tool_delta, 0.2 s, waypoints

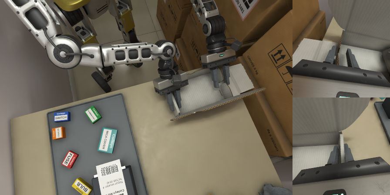R 112 602 139, 24 64 -73, -90 -13 -42, 19. L 295 599 228, 26 51 -82, -95 0 -30, 34. Base. Camera 642, 1 96 27, 100 -1 0

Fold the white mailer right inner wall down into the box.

R492501506501499504494 L510497477501496499500 B500500500
